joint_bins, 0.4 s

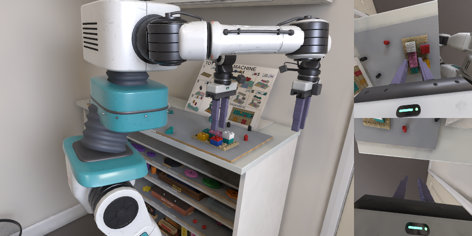R joints 94 31 -102 65 -83 83 -71, 586 -239 103, 0 0 -100, 97 24 0, 34. L joints 88 6 -98 94 -92 82 13, 388 -41 67, 0 0 -100, -97 -25 0, 38. Torso joints 355. Base. Camera -243 -771 395, 50 81 -30, 86 -51 5

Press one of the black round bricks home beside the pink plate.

128 128 128 128 128 128 128 69 136 168 132 172 131 133 145 75 128 128 128 128
